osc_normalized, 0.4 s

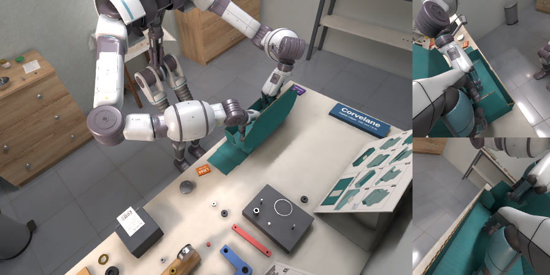R 618 -50 21, 14 1 -99, 3 100 2, 108, tips 17 -6 153, 28 122 155, 6 123 155. L 619 113 110, 1 29 -96, 3 96 29, 0, tips 25 -49 133, 28 -68 135, 9 -56 79. Base. Camera 1032 -675 907, -49 41 -77, 73 67 -10

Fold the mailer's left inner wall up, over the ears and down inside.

[0.000, 0.000, 0.000, 0.000, 0.000, 0.000, -0.84, 0.000, 0.000, 0.000, 0.000, 0.000, 0.000, 0.000, 0.000, 0.000, 0.014, 0.257, 0.000, -0.265, 0.018, 0.006, 1.00, 0.000, 0.000, 0.000, 0.000, 0.000, 0.000, 0.000, 0.000, 0.000, 0.000, 0.000, 0.000]
